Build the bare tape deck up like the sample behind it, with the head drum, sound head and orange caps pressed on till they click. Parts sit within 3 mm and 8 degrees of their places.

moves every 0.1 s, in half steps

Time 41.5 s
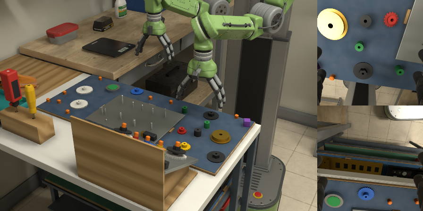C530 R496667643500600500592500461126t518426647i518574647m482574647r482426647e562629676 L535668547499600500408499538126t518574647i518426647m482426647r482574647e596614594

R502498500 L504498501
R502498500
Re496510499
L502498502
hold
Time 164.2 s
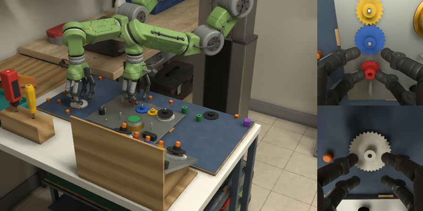C530 R427687585500600499553501585030t518477646i518523647m482523646r482477647e475627646 L479682575499600499444499417027t518522646i518479646m482486648r482514647e547639608

L504502501
L502502500
L502502500
L502504502
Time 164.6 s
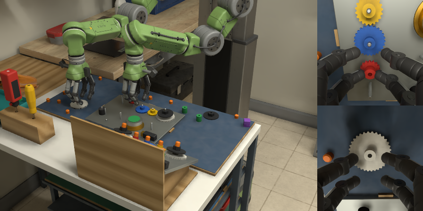C530 R427687585500600499553501585030t518477646i518523647m482523646r482477647e475627646 L479683575499600499444499417027t518522646i518479646m482486648r482514647e547639608

L504506503
L502506500
L502506500
L502506500
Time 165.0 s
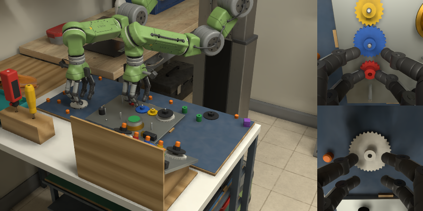C530 R427687585500600499553501585030t518477646i518523647m482523646r482477647e475627646 L479685575499600500444499417027t518522646i518479646m482486648r482514647e547639608

L502508500
L504508501
L504506503
L502506502
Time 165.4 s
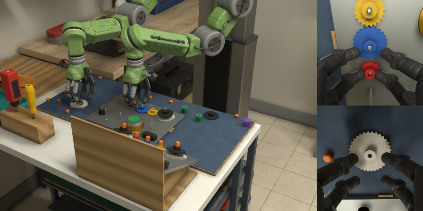C530 R427687585500600499553501585030t518477646i518523647m482523646r482477647e475627646 L479687575499600500444499417027t518522646i518479646m482486648r482514647e548640608

L502508500
L502506500
L504504501500500500500
L504502501
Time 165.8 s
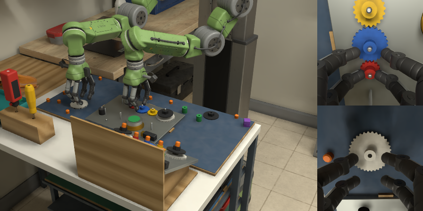C530 R427687585500600499553501585030t518477646i518523647m482523646r482477647e475627646 L479688575500600500444499417027t518522646i518479646m482486648r482514647e548640608

L502502500
L502502500
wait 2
Lm500505498r500498499
Lm500500501r500499500
Lt500501500i500499500m500499500r500501500
Lt500502500i500498500m500498500r500501500
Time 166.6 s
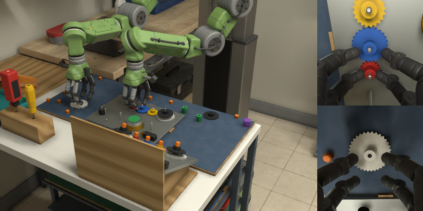C530 R427687585500600499553501585030t518477646i518523647m482523646r482477647e475627646 L479689575499600500444499417028t518522646i518478646m482485648r482516648e548640608

Lt500503500i500497500m500497500r500502500
Lt500504500i500496500m500497500r500503500
Lt500502500i500498500m500496500r500504500
Lt500499500i500501500r500505500
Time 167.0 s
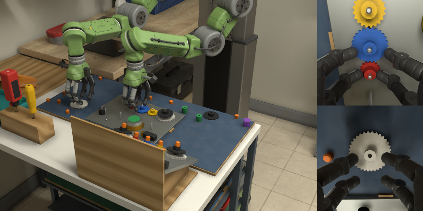C530 R427687585500600499553501585030t518477646i518523647m482523646r482477647e475627646 L479689575500600500444499417035t518526646i518475646m482482648r482518647e548640608

Lr500505500
Li500501500m500495500r500506500
Lm500495499
hold
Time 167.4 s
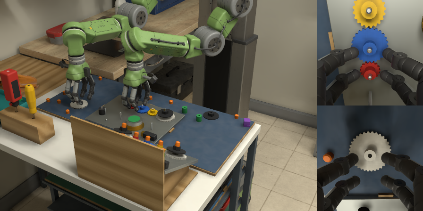C530 R427687585500600499553501585030t518477646i518523647m482523646r482477647e475627646 L479689575500600500444499417031t518524646i518477646m482478647r482523647e548640608

L502492500
L502482500r500500499
L506468499
L512452498
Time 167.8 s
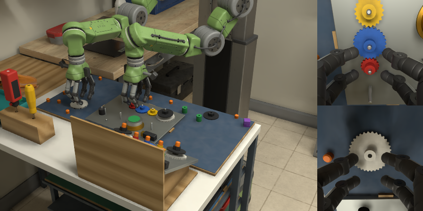C530 R427687585500600499553501585030t518477646i518523647m482523646r482477647e475627646 L480684574499600499444499417031t518524646i518477646m482476647r482524646e548639608

L532454491
L558472481
L577488476500498498500e541520499
L583496477
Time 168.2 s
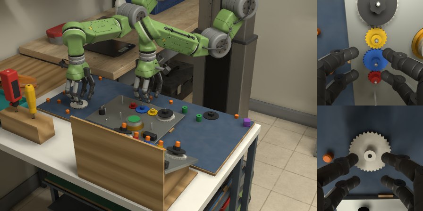C530 R427687585500600499553501585030t518477646i518523647m482523646r482477647e475627646 L491679571499600499445499417031t518524646i518477646m482476647r482524646e554642608

L581500479500498500500
Re498498498 L581502479e551500510
L581502477500498498500
L581502479
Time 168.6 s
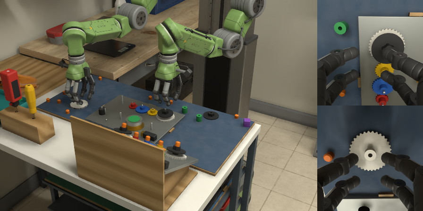C530 R427687585500600499553501585030t518477646i518523647m482523646r482477647e475627646 L510679565499600499446499416031t518524646i518477646m482476647r482524646e566643611

R504502503 L579506479
R502504500 L579512479500498498500
R502510498 L574520480
R503512496502500500500 L564526482
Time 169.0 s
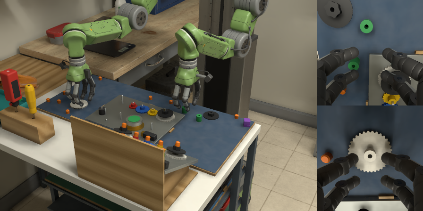C530 R427689584500600499553500585030t518477646i518523647m482523646r482477647e475627646 L527682561499600500447499415031t518524646i518477646m482476647r482524646e575645615

R502512498 L551526486
R502512500 L536518492
R502508502 L521508497
Le507482507
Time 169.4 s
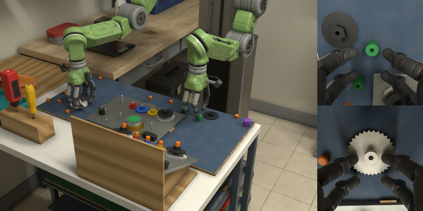C530 R428691584500600500553500585030t518477646i518523647m482523646r482477647e475627645 L533686559499600500447499415031t518524646i518477646m482476647r482524646e578647617

hold
hold
hold
hold
L500500500
